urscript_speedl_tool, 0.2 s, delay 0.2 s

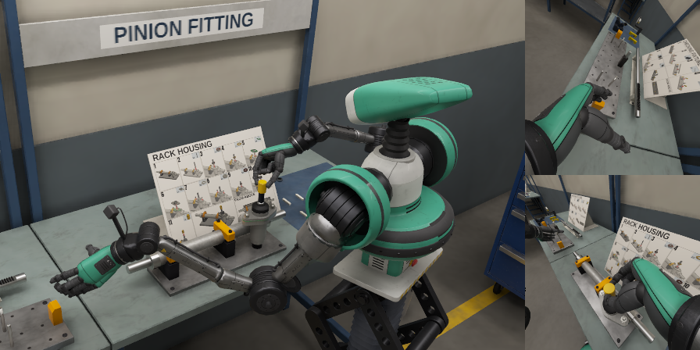R 69 851 1469, -23 78 -59, -94 -1 35, 9, tips 15 31 124, 15 65 125, 7 45 63, -10 42 56, -22 42 51. L -390 928 1140, -67 48 57, 49 -30 82, 96, tips 15 12 123, 21 -106 124, 4 -106 125, -13 -107 122, -28 -104 102. Base. Camera 1091, 4 49 87, 100 -8 0

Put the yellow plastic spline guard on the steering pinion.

speedl(in_tool([-0.002, -0.001, 0.002, 0.00, 0.00, 0.00]), a=5) # right
rq_move(255) # right
set_thumb([0.001, 0.028, -0.015]) # right
set_index([0.006, -0.031, -0.017]) # right
set_middle([0.000, 0.000, 0.000]) # right
set_ring([0.000, 0.000, 0.000]) # right
set_little([0.000, 0.000, 0.000]) # right
speedl(in_tool([0.000, 0.000, 0.000, 0.00, 0.00, 0.00]), a=5) # left
rq_move(0) # left
set_thumb([0.000, 0.000, 0.000]) # left
set_index([0.000, 0.000, 0.000]) # left
set_middle([0.000, 0.000, 0.000]) # left
set_ring([0.000, 0.000, 0.000]) # left
set_little([0.000, 0.000, 0.000]) # left
set_base([0.000, 0.000, 0.00])
